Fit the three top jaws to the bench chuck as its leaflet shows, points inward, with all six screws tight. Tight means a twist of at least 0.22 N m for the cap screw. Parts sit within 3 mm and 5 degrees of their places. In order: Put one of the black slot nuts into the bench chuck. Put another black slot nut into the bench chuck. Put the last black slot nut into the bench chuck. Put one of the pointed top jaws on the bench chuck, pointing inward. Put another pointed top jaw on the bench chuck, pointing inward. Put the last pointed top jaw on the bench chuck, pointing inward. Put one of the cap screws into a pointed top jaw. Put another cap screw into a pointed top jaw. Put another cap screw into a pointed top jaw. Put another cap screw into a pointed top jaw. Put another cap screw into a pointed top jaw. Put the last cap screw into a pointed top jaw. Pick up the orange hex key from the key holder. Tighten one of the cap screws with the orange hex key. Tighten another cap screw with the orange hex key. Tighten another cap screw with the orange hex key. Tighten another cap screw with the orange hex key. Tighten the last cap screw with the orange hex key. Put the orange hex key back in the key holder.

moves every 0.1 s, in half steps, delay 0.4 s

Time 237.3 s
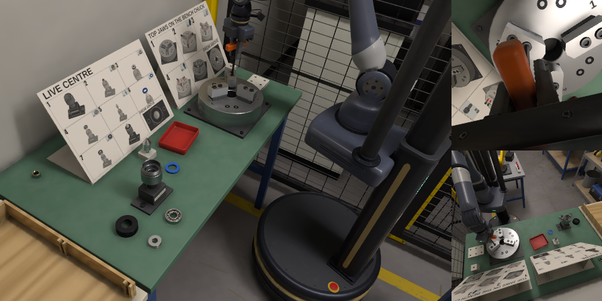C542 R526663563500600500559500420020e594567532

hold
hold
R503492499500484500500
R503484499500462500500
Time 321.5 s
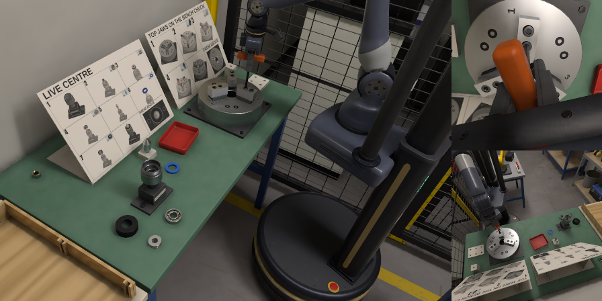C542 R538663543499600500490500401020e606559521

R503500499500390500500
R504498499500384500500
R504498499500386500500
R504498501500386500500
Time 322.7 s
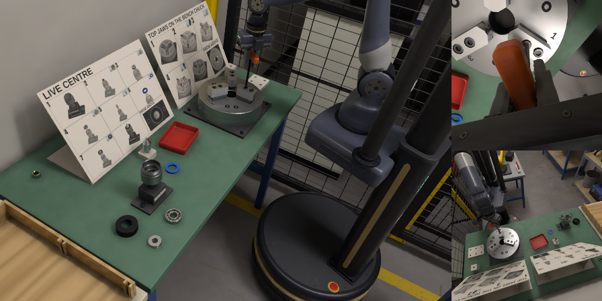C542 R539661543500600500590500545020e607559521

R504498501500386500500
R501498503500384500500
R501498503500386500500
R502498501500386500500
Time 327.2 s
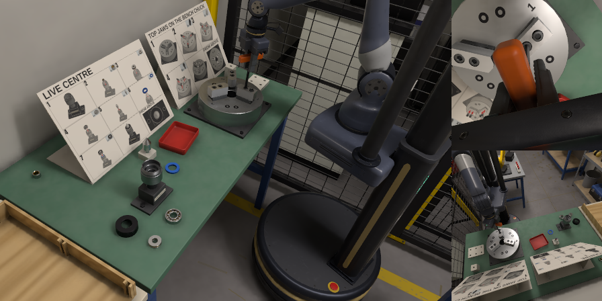C542 R538664543499600500542501409020e606559521

hold
R502492501500484500500
R500484500500464500500
R500486500500432500500
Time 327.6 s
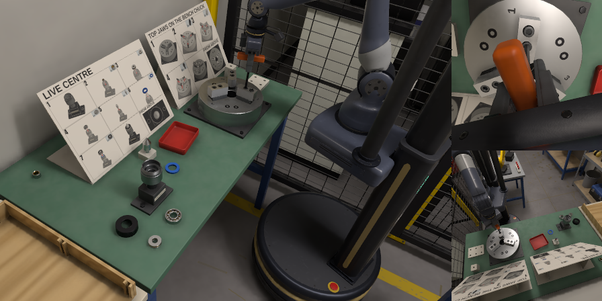C542 R538664543499600500490500400020e606559521

R503496499500402500500
R504500499500388500500
R504498499500386500500
R503498499500386500500
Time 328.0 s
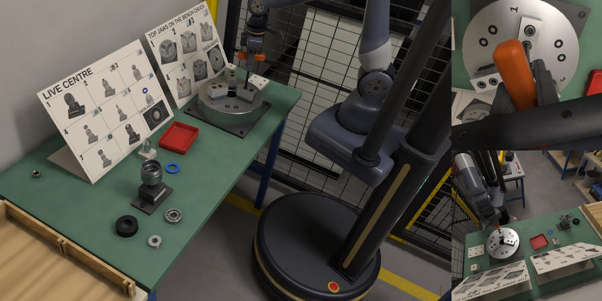C542 R538662543499600500503500400020e606559521

R502498501500388500500
R504498501500386500500
R504498501500386500500
R504500501500386500500
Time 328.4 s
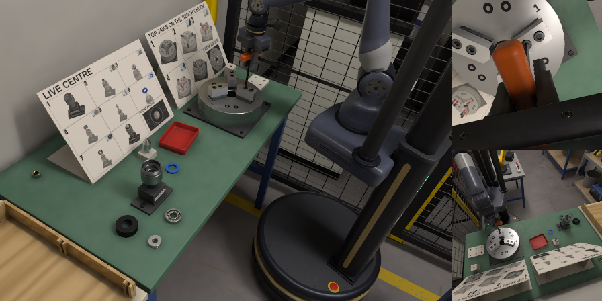C542 R538662543499600500574501433020e607559521

R502500501500386500500
R502498501500388500500
R502498501500384500500
R504498501500386500500
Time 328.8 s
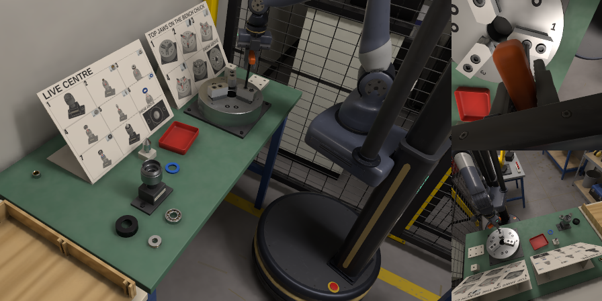C542 R538662543499600500599501513020e607559521

R504498501500386500500
R502498501500386500500
R501498503500388500500
R501498503500386500500
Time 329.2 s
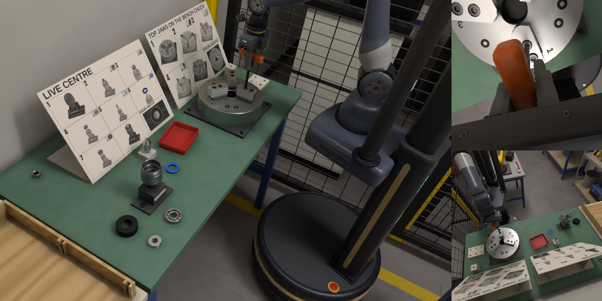C542 R538662543500600500553500585020e607559521

R502498501500386500500
R502498501499388502500
R502498501499384502500
R502498501502384501500
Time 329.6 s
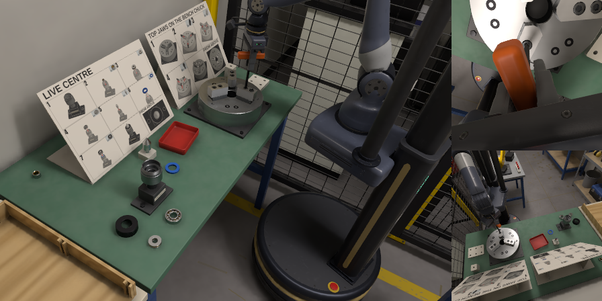C542 R539662543500600500469500595020e607559521

R500500500502388501500
R500500500500384500500
R502498501500394500500
R502498501500434500500
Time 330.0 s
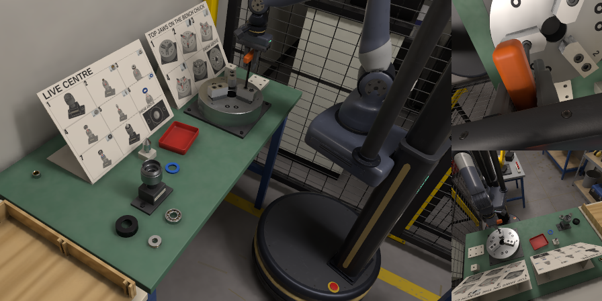C542 R538662543500600500407499537020e607559521

R502498501
hold
hold
R502500501
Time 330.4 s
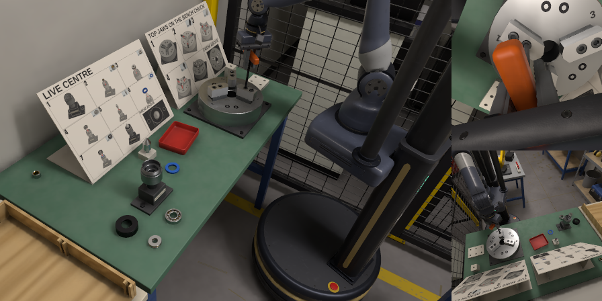C542 R538662543499600501411500455020e607559521

R502502501499504502500
R504506501500508500500
R504508501500518500500
R502506501500556500500
R502502501500594500500
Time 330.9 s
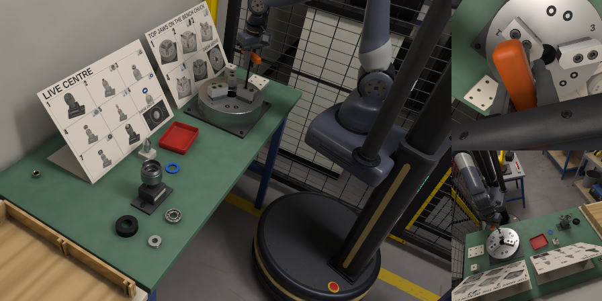C542 R538662543499600501415500447020e607559521

R502500501500612500500
R502500501500614500500
R502500501500616500500
R502500501499616502500
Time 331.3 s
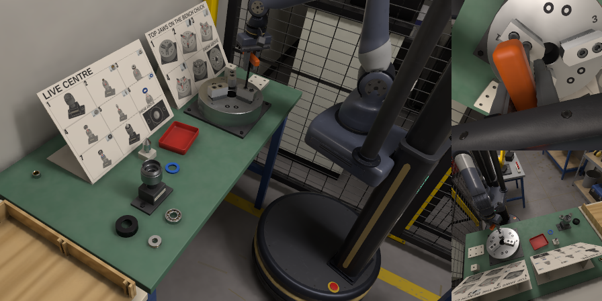C542 R538663543499600501406500467020e606559521

R502500501499616502500
R502500501500614500500
R503500499500616500500
R503500499500618500500
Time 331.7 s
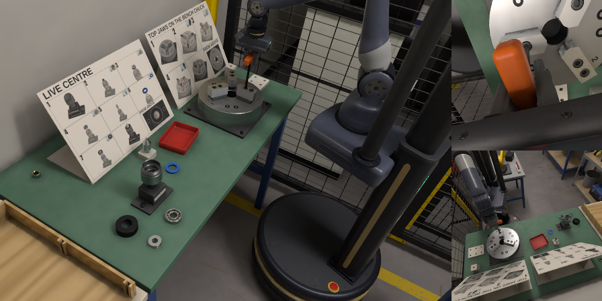C542 R538663543500600501414500550020e606559521

R503500499500616500500
R500500500500616500500
R500500500500616500500
R502500501499616502500
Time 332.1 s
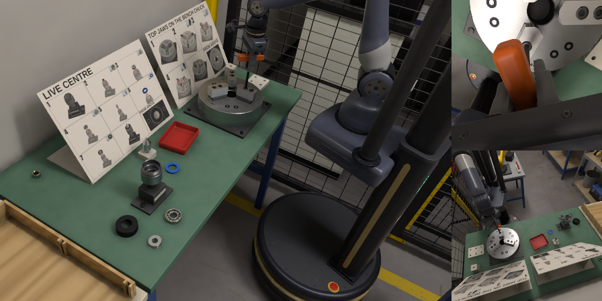C542 R539664543500600500484500599020e606559521

R502500501499616502500
R500500500500616500500
R500500500500616500500
R500500500500616500500
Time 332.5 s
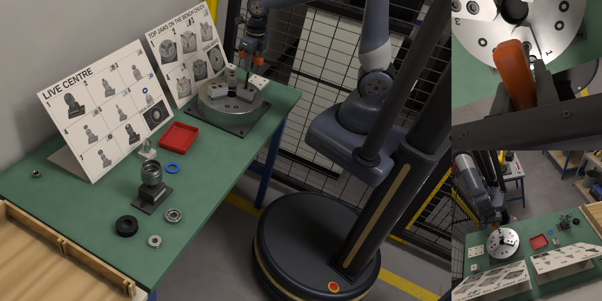C542 R538664543500600500567500575020e605559521

R502500501499616502500
R502500501499616502500
R500500500500616500500
R500500500500616500500
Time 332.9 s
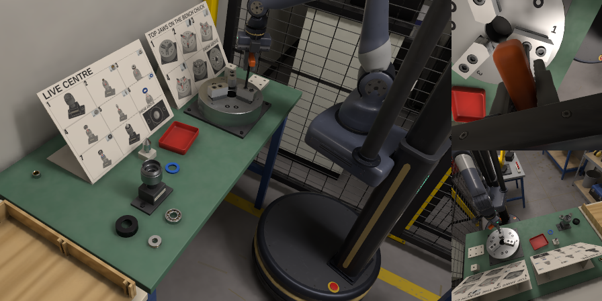C542 R538664543500600500600500496020e605559521

R502500501500618500500
R501500503499608502500
R502500501499566502500
hold
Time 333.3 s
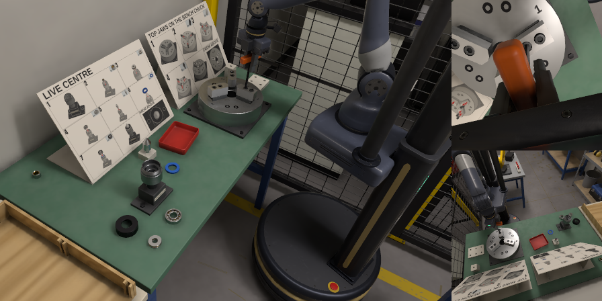C542 R538664543499600500561500421020e606559521

R500498500500504500500
hold
hold
R502492501499484502500
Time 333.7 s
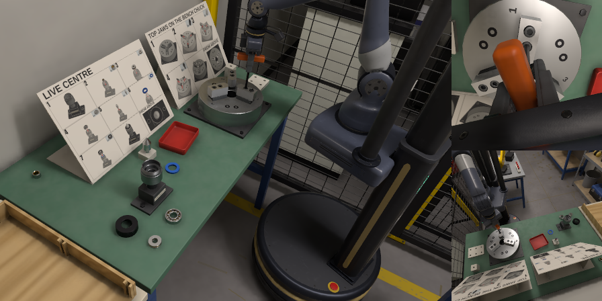C542 R538664543499600500492500400020e606559521

R502484501499462502500
R503486499500430500500
R503496499500402500500
R502500501500390500500
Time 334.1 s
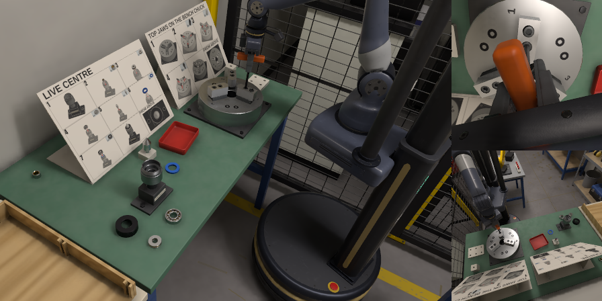C542 R538664543499600500490500401020e605559521

R504498501500388500500
R504498499500384500500
R503498499500386500500
R502498501500386500500
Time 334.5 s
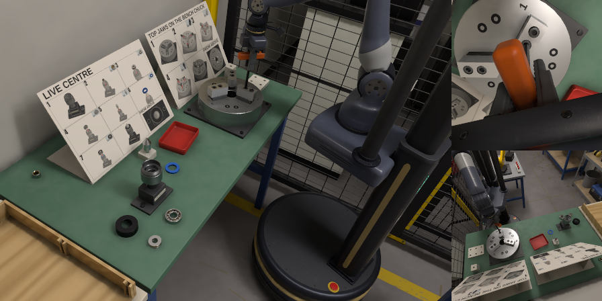C542 R538662543499600500540500408020e607559521

R504498501500386500500
R504498501500386500500
R504498501500388500500
R502500501500386500500
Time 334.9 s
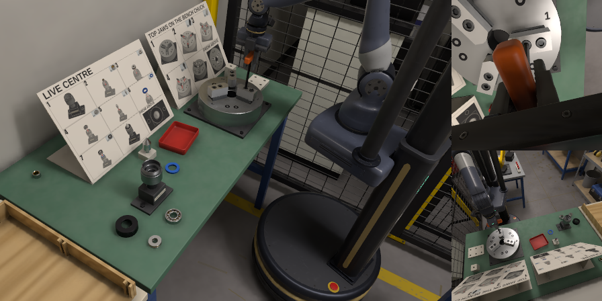C542 R538662542499600500596500471020e607559521

R502500501500384500500
R502498501500386500500
R504498501500386500500
R502498501500384500500
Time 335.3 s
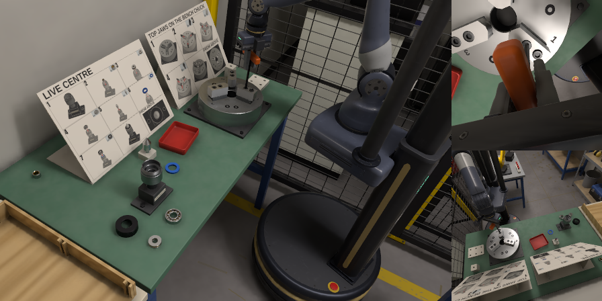C542 R539662543500600500584500554020e607559521

R501498503500386500500
R501498503500386500500
R502498501500388500500
R502498501500386500500
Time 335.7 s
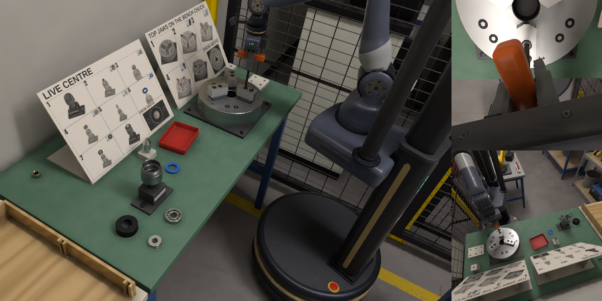C542 R539662543500600500512500599020e607559521

R502498501499386502500
R502498501499386502500
R502498501502384501500
R500498500502386501500
